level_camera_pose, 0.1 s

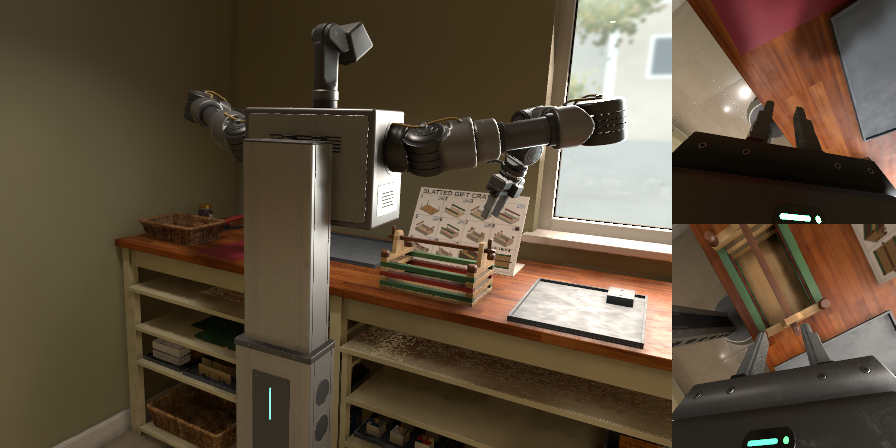R 454 248 1494, -27 91 30, 74 0 67, 46. L -240 303 1877, 0 100 0, 96 0 28, 29. Base. Camera 515, 1 19 98, 100 -3 0
R614562624473591530574500567046 L440576719500600500596500528029 B500500500

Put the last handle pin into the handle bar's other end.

R611555619473591530574500567060
